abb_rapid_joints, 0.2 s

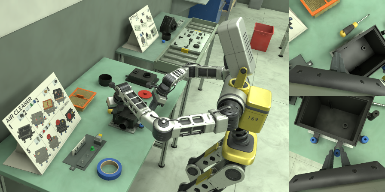R joints 71 13 -75 100 -123 89 49, 449 49 71, 32 20 -93, 53 -85 0, 21. L joints 80 38 -73 73 -96 74 -13, 604 188 100, 29 -29 -91, -72 -70 -1, 0. Torso joints 389. Base. Camera 100 1364 1075, 24 -79 -56, -93 -36 11
T_ROB_R: MoveAbsJ [71.5,13.0,-75.0,100.2,-123.1,88.7,49.2], vmax, fine, tool0;
T_ROB_R: g_MoveTo 20.7;
T_ROB_L: MoveAbsJ [79.9,37.8,-73.2,73.0,-95.8,73.6,-12.8], vmax, fine, tool0;
T_ROB_L: g_MoveTo 0.0;
Set_torso [388.8];
Set_base [0.0,0.0,0.0];

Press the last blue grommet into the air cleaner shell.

T_ROB_R: MoveAbsJ [71.4,13.1,-75.0,100.0,-123.2,88.4,49.0], vmax, fine, tool0;
T_ROB_R: g_MoveTo 1.0;
T_ROB_L: MoveAbsJ [79.3,37.4,-73.6,72.3,-95.9,73.3,-13.0], vmax, fine, tool0;
T_ROB_L: g_MoveTo 0.4;
Set_base [0.2,0.1,0.0];
